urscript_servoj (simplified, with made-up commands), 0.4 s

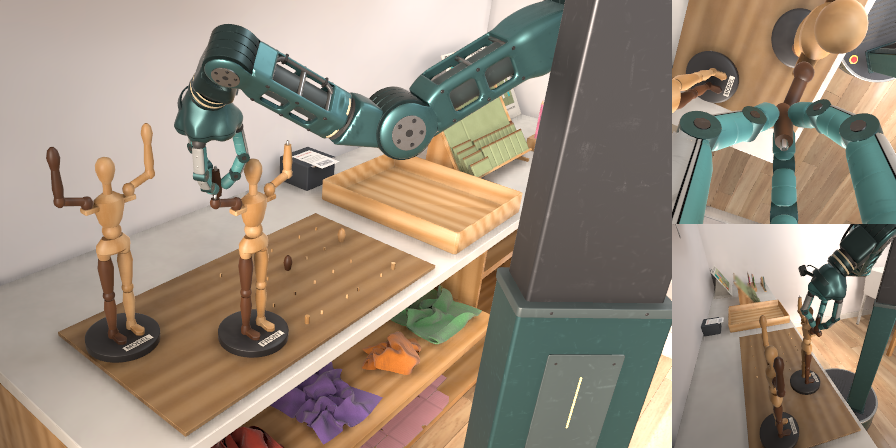R joints -104 51 69 -44 -99 -137, 50 550 354, 19 -6 -98, -74 -66 -10, 10, tips 0 -13 151, 11 6 152, -11 7 152. Torso joints 803. Base. Camera -921 451 785, 88 -9 -46, -7 -100 6
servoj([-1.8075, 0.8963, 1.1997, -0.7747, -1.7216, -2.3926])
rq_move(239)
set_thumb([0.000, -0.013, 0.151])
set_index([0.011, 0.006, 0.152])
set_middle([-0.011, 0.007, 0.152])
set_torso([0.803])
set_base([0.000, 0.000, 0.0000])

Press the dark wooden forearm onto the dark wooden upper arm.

servoj([-1.8058, 0.8938, 1.1853, -0.7727, -1.7132, -2.3854])
rq_move(255)
set_thumb([0.000, 0.003, 0.143])
set_index([-0.008, -0.011, 0.139])
set_middle([0.005, -0.007, 0.140])
set_base([0.000, 0.000, -0.0006])
